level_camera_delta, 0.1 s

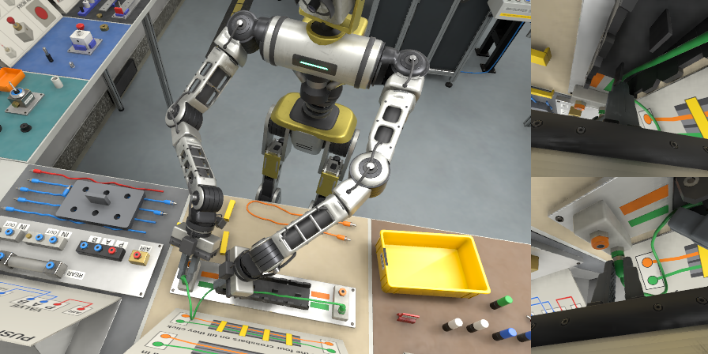R -185 814 276, -29 71 -65, 91 0 -41, 12. L -103 845 263, -57 82 -6, 9 -1 -100, 0. Base. Camera 877, 2 81 58, 100 -2 0

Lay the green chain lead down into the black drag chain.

R499513502503500499488 L498505500501500500500 B500500500
